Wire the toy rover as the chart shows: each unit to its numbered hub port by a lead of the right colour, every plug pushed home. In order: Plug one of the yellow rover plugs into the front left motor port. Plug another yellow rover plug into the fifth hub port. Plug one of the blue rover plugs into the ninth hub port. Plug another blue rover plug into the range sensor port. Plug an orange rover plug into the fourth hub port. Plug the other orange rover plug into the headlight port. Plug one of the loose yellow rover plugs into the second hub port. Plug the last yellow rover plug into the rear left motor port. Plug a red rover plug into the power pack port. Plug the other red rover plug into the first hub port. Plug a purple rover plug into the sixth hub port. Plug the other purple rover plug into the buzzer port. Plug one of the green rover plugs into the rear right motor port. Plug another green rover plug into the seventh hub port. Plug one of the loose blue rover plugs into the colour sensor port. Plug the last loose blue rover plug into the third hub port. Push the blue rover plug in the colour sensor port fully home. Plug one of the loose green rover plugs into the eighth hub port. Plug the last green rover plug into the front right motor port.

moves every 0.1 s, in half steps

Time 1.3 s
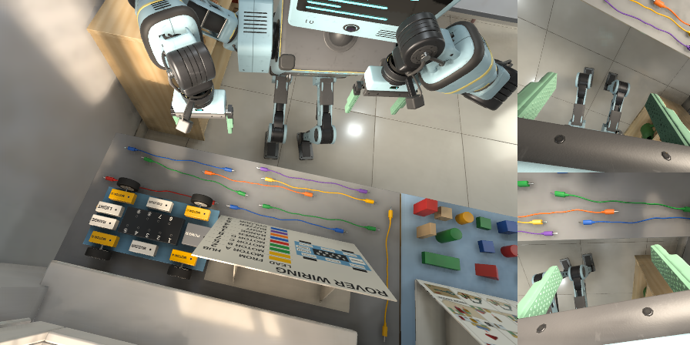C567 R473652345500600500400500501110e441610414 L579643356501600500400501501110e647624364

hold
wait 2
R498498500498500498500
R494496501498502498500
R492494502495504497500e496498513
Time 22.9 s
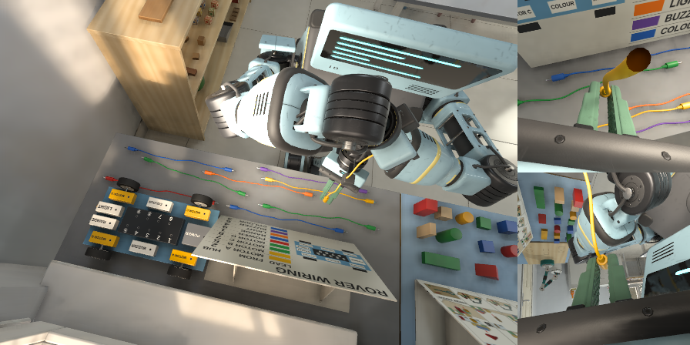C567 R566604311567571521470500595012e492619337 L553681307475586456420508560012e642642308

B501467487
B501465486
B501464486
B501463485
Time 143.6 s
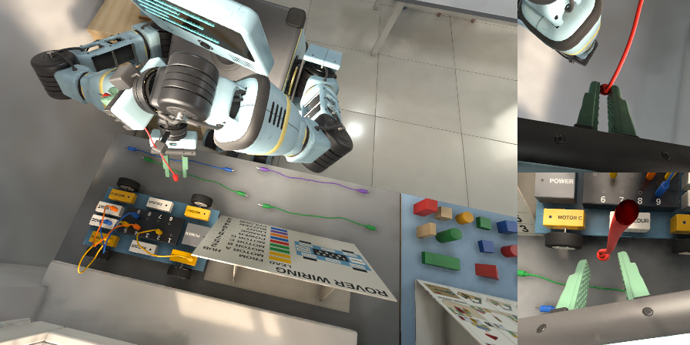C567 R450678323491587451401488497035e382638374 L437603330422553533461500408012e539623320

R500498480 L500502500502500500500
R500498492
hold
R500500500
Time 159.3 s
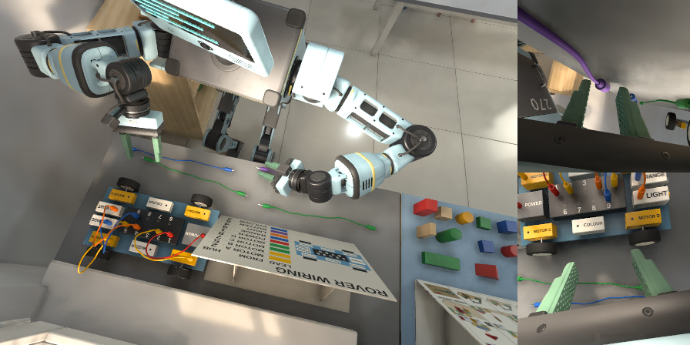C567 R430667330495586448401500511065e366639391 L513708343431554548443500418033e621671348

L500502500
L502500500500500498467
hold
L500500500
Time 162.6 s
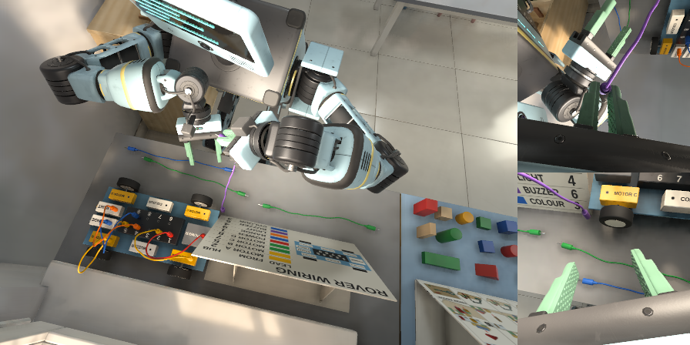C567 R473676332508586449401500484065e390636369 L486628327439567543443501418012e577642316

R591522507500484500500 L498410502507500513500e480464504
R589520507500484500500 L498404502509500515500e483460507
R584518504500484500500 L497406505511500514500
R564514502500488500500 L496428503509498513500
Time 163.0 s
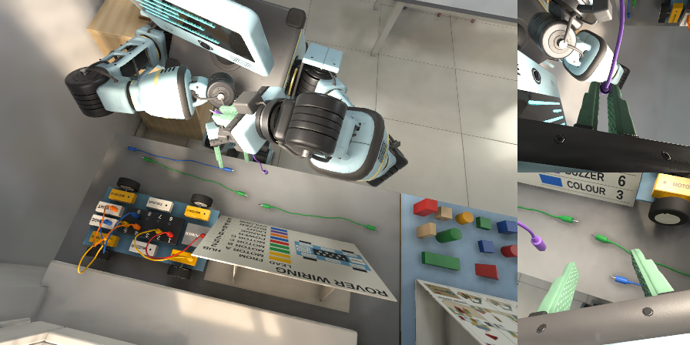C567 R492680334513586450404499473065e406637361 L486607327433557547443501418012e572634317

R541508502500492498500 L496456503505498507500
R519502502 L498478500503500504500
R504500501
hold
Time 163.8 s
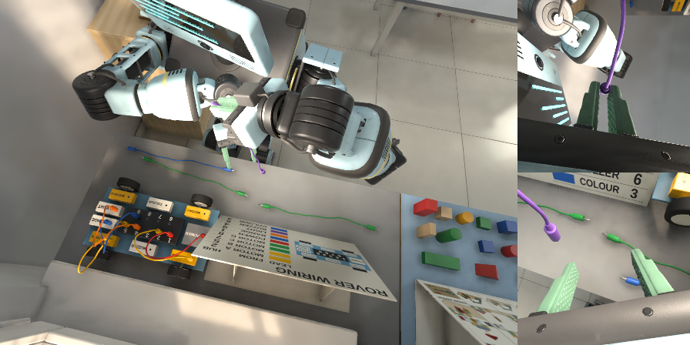C567 R495681334515586451404500471065e410637359 L486603327431555548443501418012e571632317

hold
hold
hold
hold
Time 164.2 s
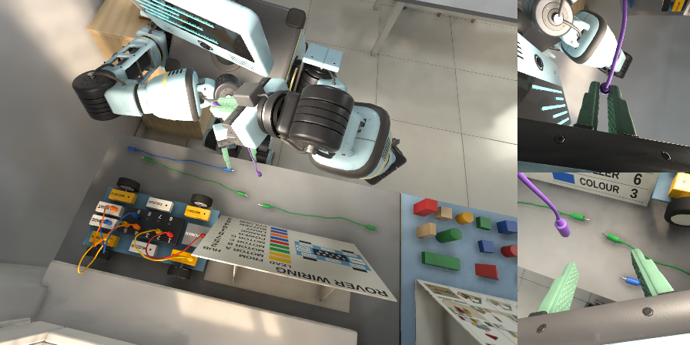C567 R495681334515586451404500471065e410637359 L486603327431555548443501418012e571632317

hold
hold
hold
hold
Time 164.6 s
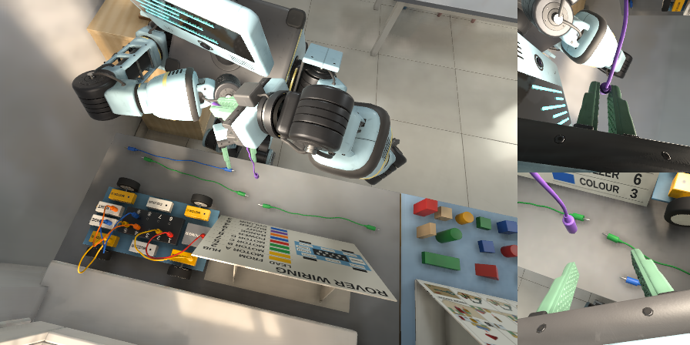C567 R495681334515586451404500471065e410637359 L486603327431555548443501418012e571632317

hold
hold
hold
hold
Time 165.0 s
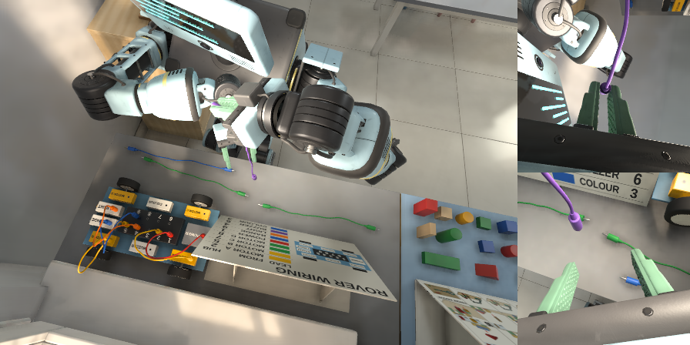C567 R495681334515586451404500471065e410637359 L486603327431555548443501418012e571632317

hold
hold
hold
hold
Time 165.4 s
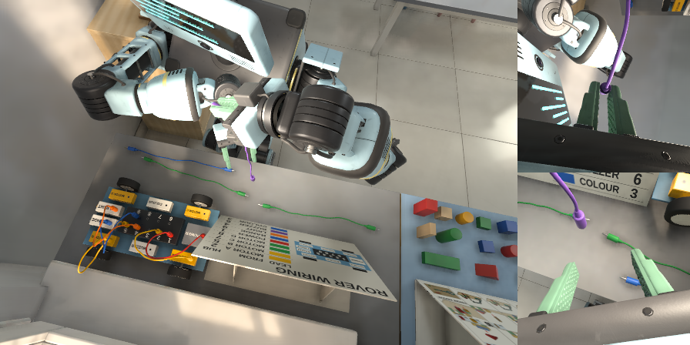C567 R495681334515586451404500471065e410637359 L486603327431555548443501418012e571632317

hold
hold
hold
hold
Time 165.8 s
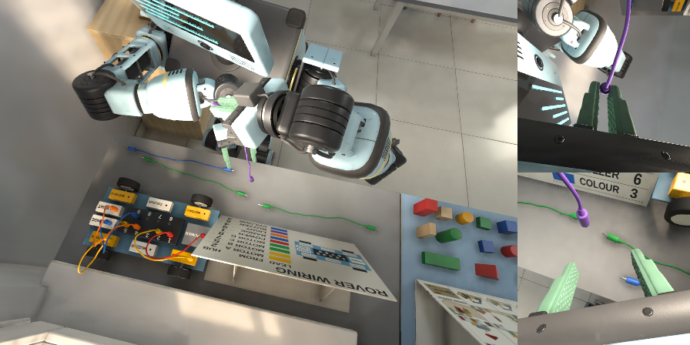C567 R495681334515586451404500471065e410637359 L486603327431555548443501418012e571632317

hold
hold
hold
hold
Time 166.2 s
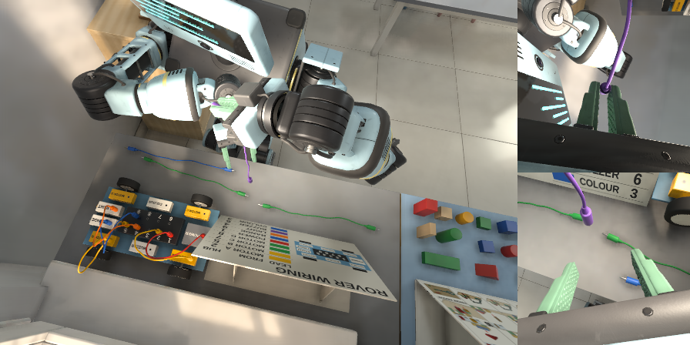C567 R495681334515586451404500471065e410637359 L486603327431555548443501418012e571632317

hold
hold
hold
hold
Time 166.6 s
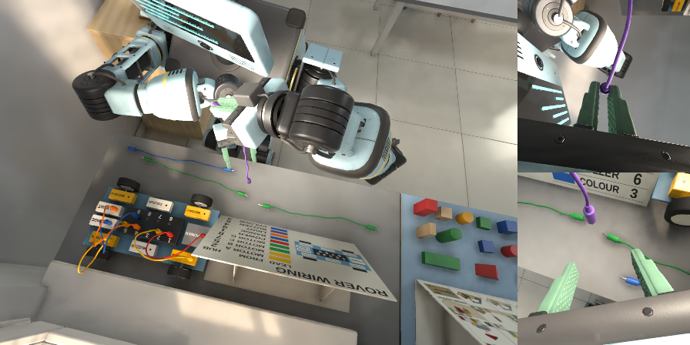C567 R495681334515586451404500471065e410637359 L486603327431555548443501418012e571632317

hold
hold
hold
hold
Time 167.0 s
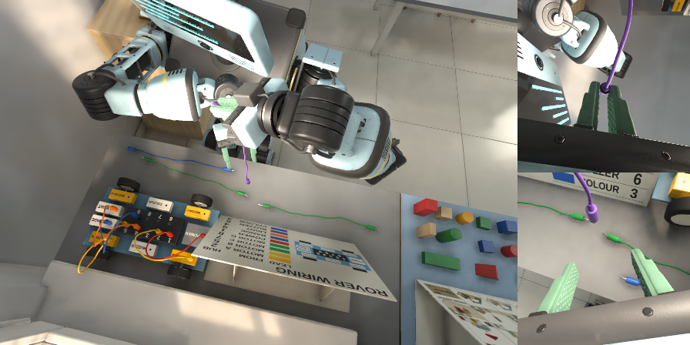C567 R495681334515586451404500471065e410637359 L486603327431555548443501418012e571632317

hold
hold
hold
hold
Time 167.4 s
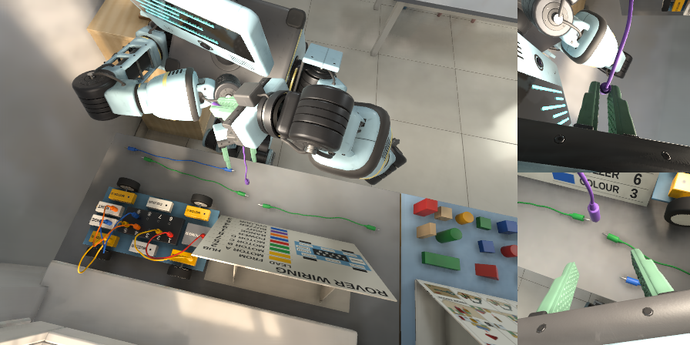C567 R495681334515586451404500471065e410637359 L486603327431555548443501418012e571632317

hold
hold
hold
hold
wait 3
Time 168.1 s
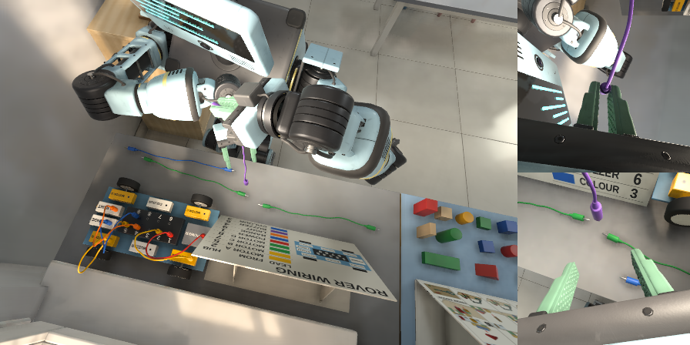C567 R495681334515586451404500471065e410637359 L486603327431555548443501418012e571632317

hold
R502500487502500498471e496500501
R505498473503500495500e500502500
R508496458507500493500
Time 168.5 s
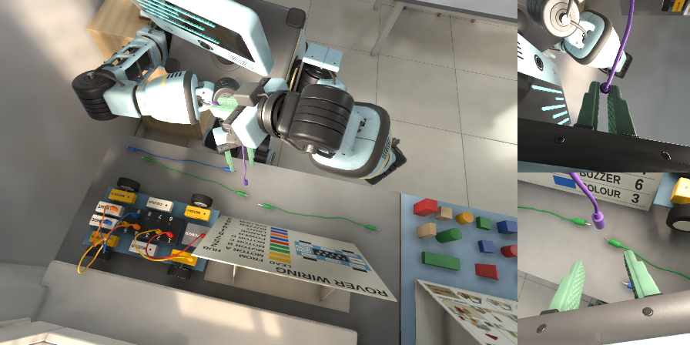C567 R496680330517586452404503471041e410638359 L486603327431555548443501418012e571632317

R512496447508500490500
R512496447504500491500
R510498457501500496500
R507500472
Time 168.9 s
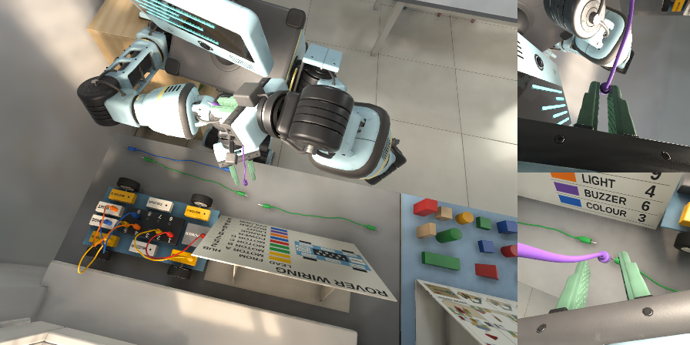C567 R499680320521587455405509471036e411641357 L486603327431555548443501418012e571632317

R505500485
R503500493500500500500
hold
hold
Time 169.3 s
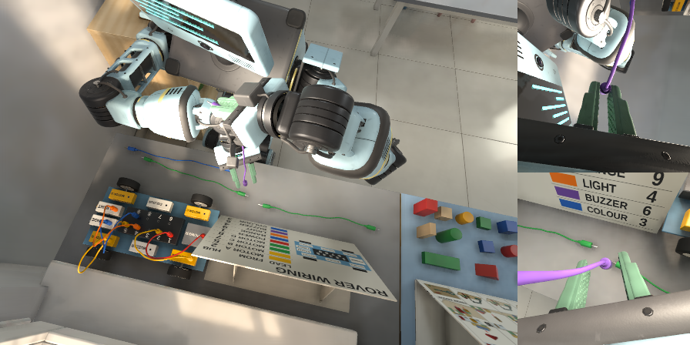C567 R499680318521587455405509471036e412642357 L486603327431555548443501418012e571632317

R500500500500500500464
hold
hold
hold
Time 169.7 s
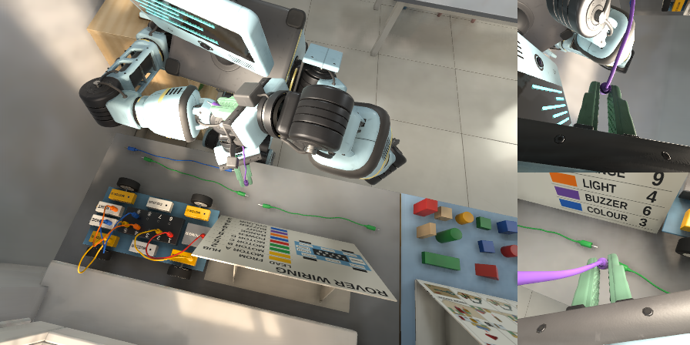C567 R499680318521587455405509471012e412642357 L486603327431555548443501418012e571632317

hold
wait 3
R493480497500502500500 L515496495494504499500
R487458494498504500500 L533490490487508498500
R480432490498506500500e494462513 L551480482481512496500
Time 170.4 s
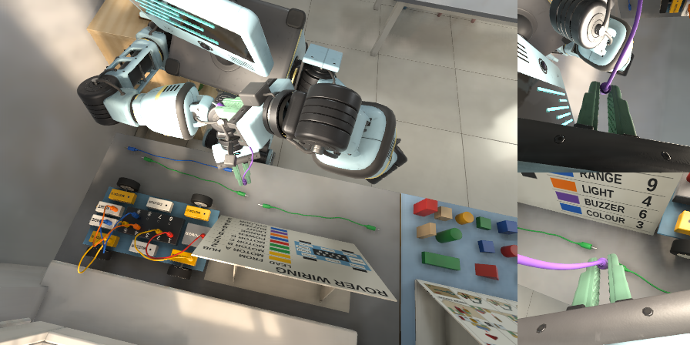C567 R498675318521587455404508472012e412640358 L489602326433557547441497420012e571631318

R473412487498508502500e496446519 L565476477474518493500
R469402486496510503500 L568478474472520491500
R466408482496510503500 L566486473472520491500
R452430475498510502500 L553506467472518491500e517466523
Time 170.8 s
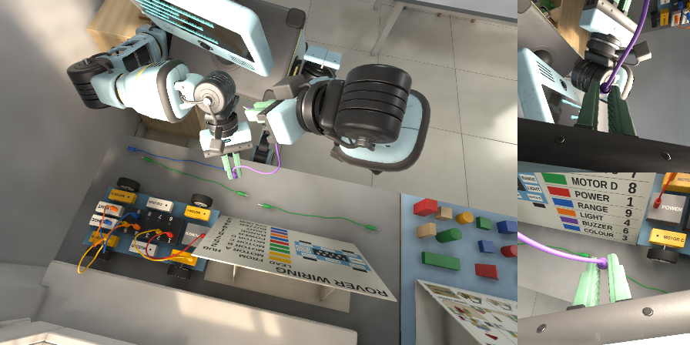C567 R491655314516586452402506479012e411629362 L504598321443570543430486430012e570624321

R439454469496510503500 L537526460472518493500e537460533
R423478462496510501500 L527544452472518493500e536470530
R412492456496510501500 L520556447470518494500e523488514
R405500451498510502500 L499558445470520492500e500498502
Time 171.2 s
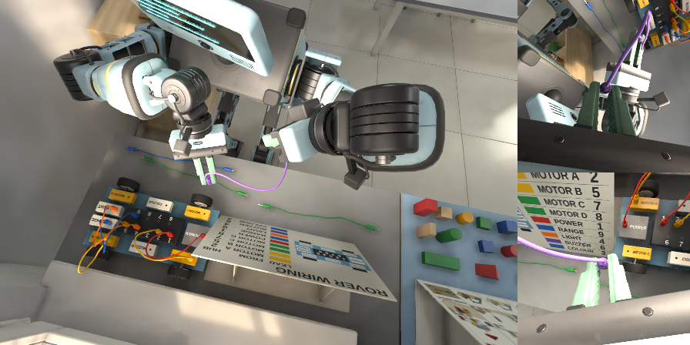C567 R475649306512585449401505486012e403628365 L510607310452581535420476445012e577618326

R403502452498510502500 L477552447470520492500
R403502454496510503500 L454542454470520494500
R404502456496510503500 L437532459470518494500
R406500455496510503500 L428528465472518493500
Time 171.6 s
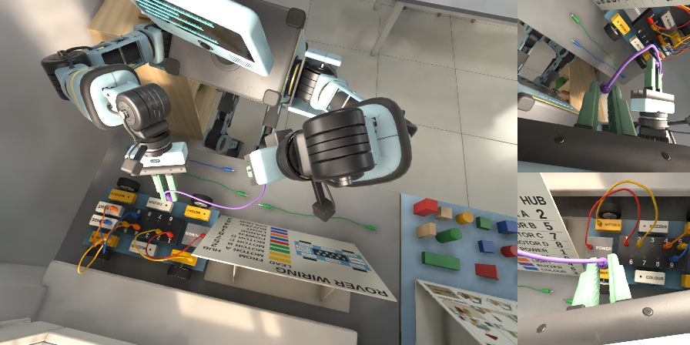C567 R453649296506584447400503494012e393632368 L502616300462590522411471464012e568618324

R407500453496510503500 L425528470472518493500
R409502453496510503500e478504512 L428532473470518494500
R414506456496510501500 L433534472470518494500
R433522462496508501500 L448540463470520494500e465500499
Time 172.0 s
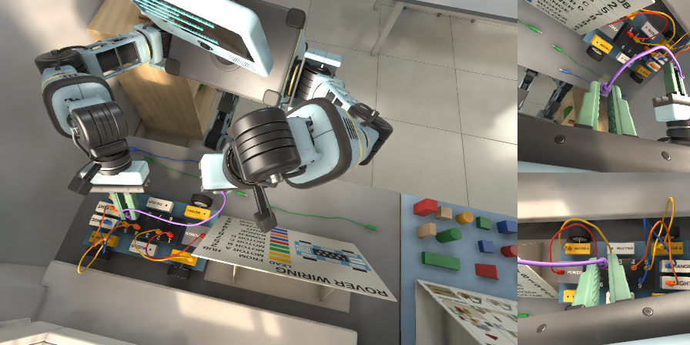C567 R433650285501583444400502501012e388634371 L486623293469595507406470484012e555617322

R457546466498506502500 L462550454470520494500
R480562471 L481560455470518494500
R495572476 L493570463472518493500
R500574478 L502578471472518493500
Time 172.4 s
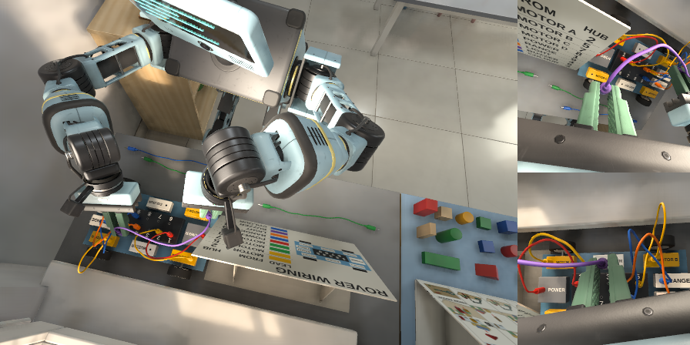C567 R427663279499583444400501504012e386641369 L480636284474596490403475505012e555621320

R500572478e496532493 L508582478472518493500e548534486
R502564481 L511578486472520493500e549536488
R506552487 L517570491472520493500e542544486
R513542491 L523560493472520493500e547542491
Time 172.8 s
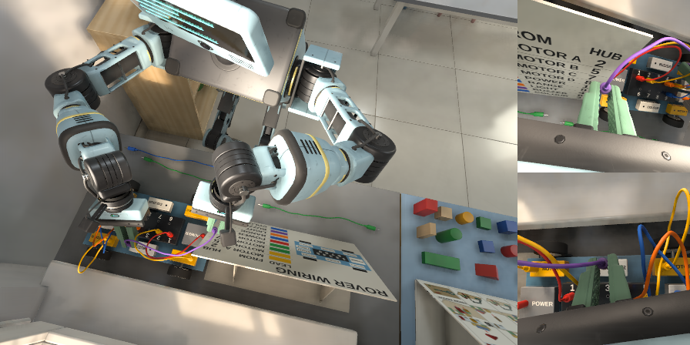C567 R428677275499583444400501504012e386648368 L483653280477593473404483524012e565630317

R520532496 L530550498472518493500e553534498
R524530499 L535544501472518493500e556530503
R522526500 L535540501475518495500e554524508
R518520498 L527530501481514496500
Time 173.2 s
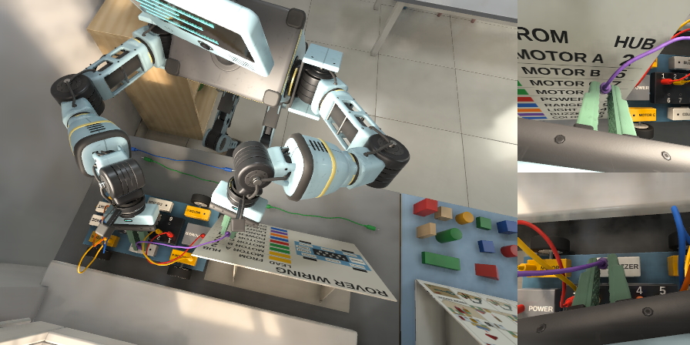C567 R432684274499583444400501504012e388651366 L490664280476587457408495540012e576637317

R512510500 L516518501489508496500
R504508501 L506510501495504497500
hold
R500500500
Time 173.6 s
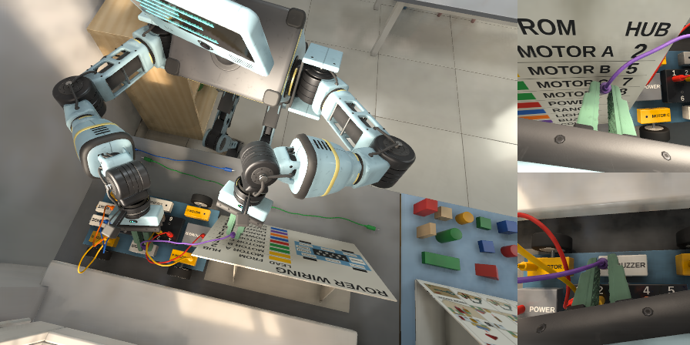C567 R434685274499583444400501504012e388652366 L492666280476585453410499544012e580638318

hold
hold
R500504500
R500510498
R500514498
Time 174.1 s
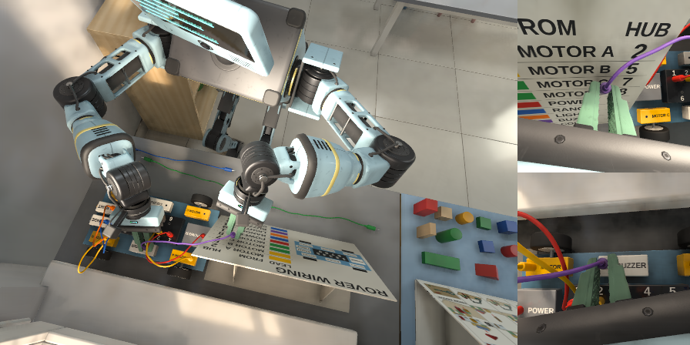C567 R434686274499583444400501504012e388652365 L492666280476585453410499544012e580638318

R500514500
R500514502
R498512500
R498512500
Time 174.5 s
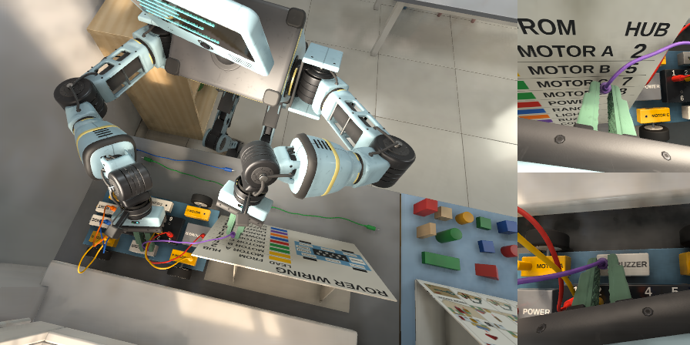C567 R434689274499583444400501503012e388654366 L492666280476585453410499544012e579638318

R500508498
hold
hold
R500512498
R500520498
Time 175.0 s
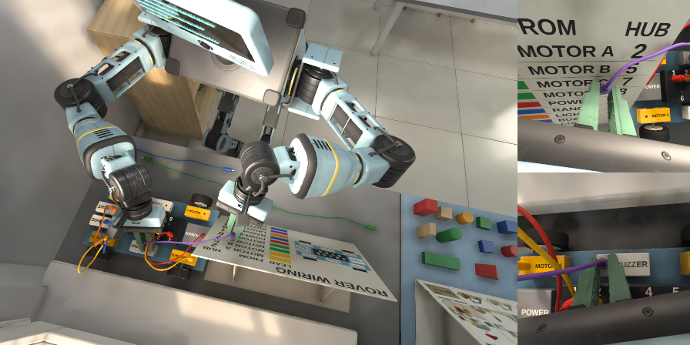C567 R434690274499583444400501503012e388654365 L492666280476585453410499544012e579638318

R500524498
R500528498
hold
hold
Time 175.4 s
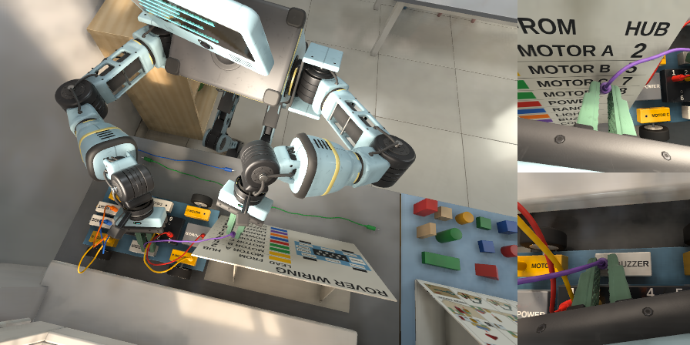C567 R434691274499582443400501503012e387655366 L492666280476585453410499544012e579638318

hold
R500512498502500500500
R500504498502500500515
R500504498502500500507
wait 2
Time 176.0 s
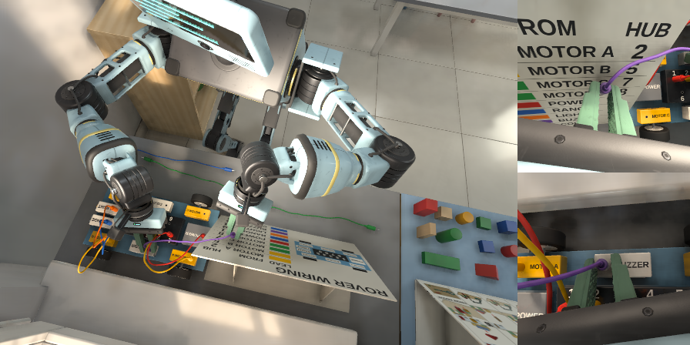C567 R434692274499583444400501503019e388656366 L492666280476585453410499544012e579638318

R502496502
R501488506
R500474512
R500450522e490470510
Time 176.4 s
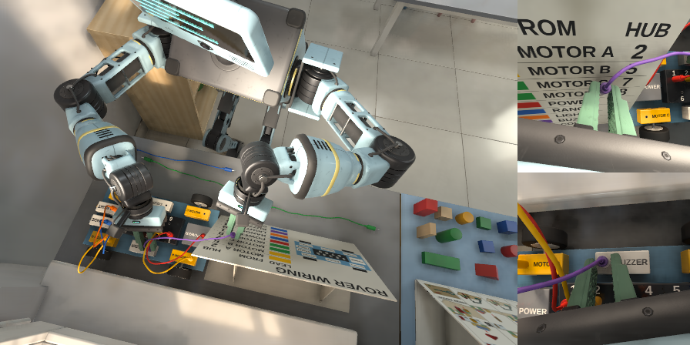C567 R434689275499583444400501503019e387654366 L492666280476585453410499544012e579638318

R500428531e490456512
R501412538e489452516
R500406543500500500540e489450518 L498498502
R499406545500500500540 L483492507
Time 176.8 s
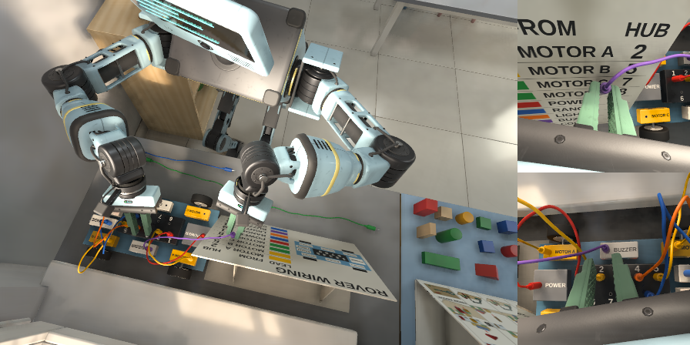C567 R434671283499582443400501503028e384644370 L492666280476585453410499544012e579638318

R493416548500500500537 L464486513498500500500
R477442560 L436480525
R459472573 L413482533e421468491
R445494582 L401488538498502498500
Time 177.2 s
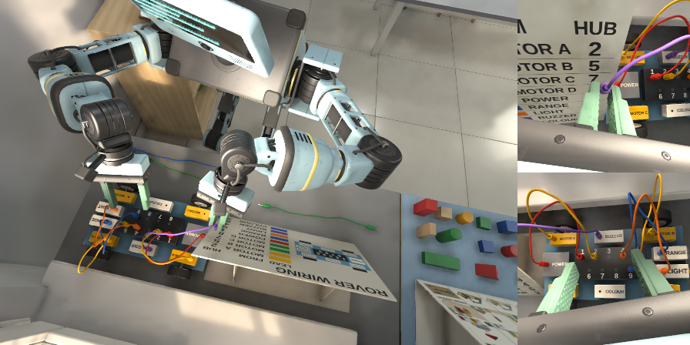C567 R429658297499582443400501503065e377639378 L479662285476585452410499544012e567634316

R440506587 L399494538
R438514588502500500500e433514583 L399500538498502500500
R436516588 L401502536
R436514588 L412512528496502501500e416490510
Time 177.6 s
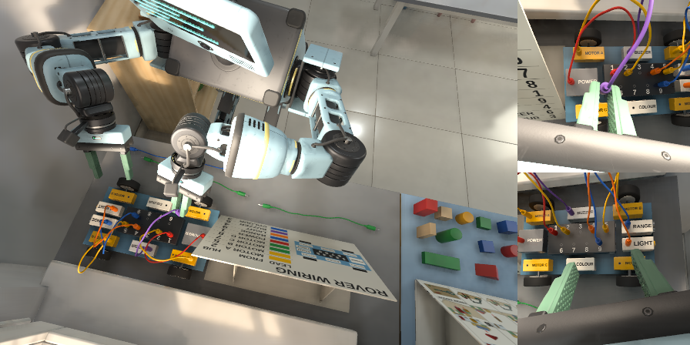C567 R417659313499582443400501504065e362642395 L459662292476584452411500545012e546630316

R439512583 L428532516
R452510567 L455556501
R468508545 L477576486
R484506523 L491580483
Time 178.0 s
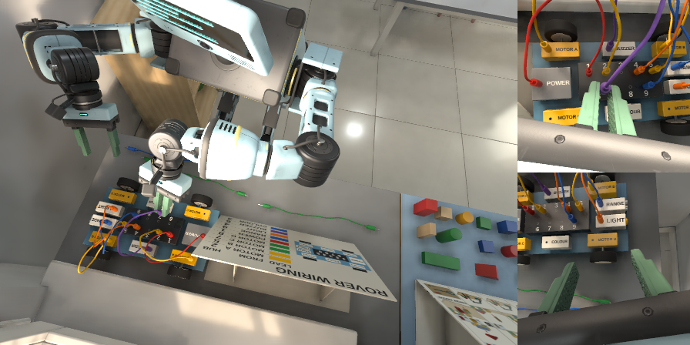C567 R405661331499582443400501503065e354646411 L445673294476583450411501545012e536635315

L496570491e500532490
L499548496
L500526498
L500512500
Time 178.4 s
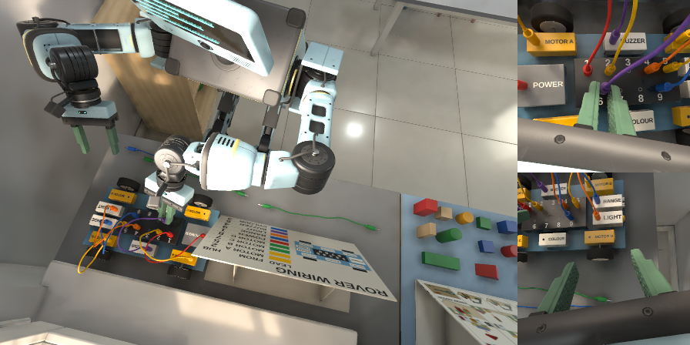C567 R404662332499582443400501503065e354646413 L445684292475583450411500545012e535640314

hold
hold
hold
L504506499
L504514499
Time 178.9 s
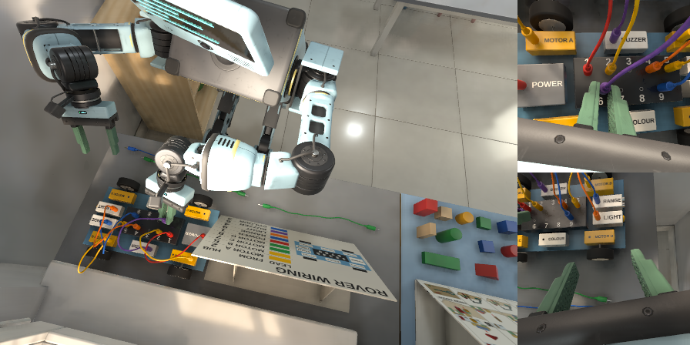C567 R404662332499582443400501504065e354646413 L445685292475583450411500545012e536640313

L504516499
L502516500
L500520500
L500524500
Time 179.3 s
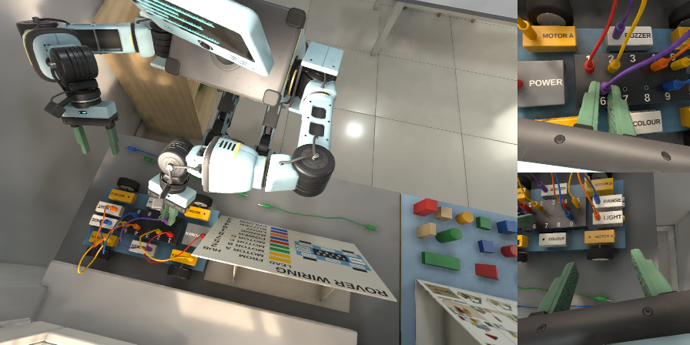C567 R404662332499582443400501503065e354646413 L445688292475583450411500545012e536642313

L502530498
L502530500
L502526498
hold
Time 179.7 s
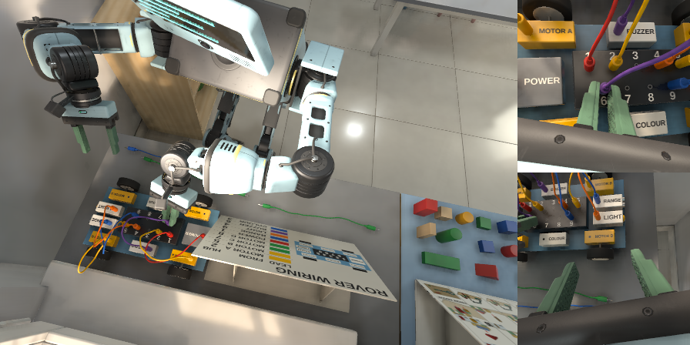C567 R404662332499582443400501503065e354646413 L445691293474582449411500546012e536644312

hold
L504512497
L504504497504500497515e500490502
L504504497504498497507e496490503
L502502498502498498500e496500501
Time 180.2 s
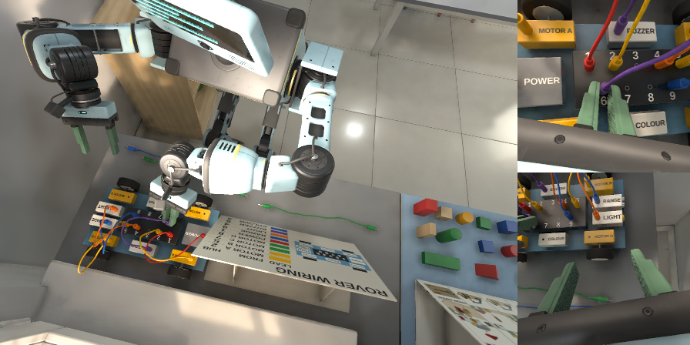C567 R404662332499582443400501504065e354646412 L445691292474583450411500545012e536643313

hold
hold
hold
L502500502
